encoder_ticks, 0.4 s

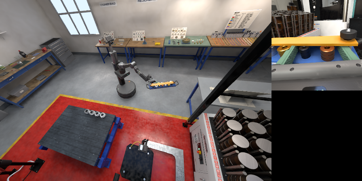R joints -7 73 41 -128 39 -46, 990 40 209, 92 -39 3, -39 -92 0, 97. Torso joints 416. Base. Camera 1628 -754 1317, -53 35 -77, 65 75 -11
1971,2877,2511,593,2486,1525,97,416,0,0,2048

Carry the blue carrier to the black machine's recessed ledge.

1970,2886,2487,570,2520,1626,102,417,-71,-112,2048
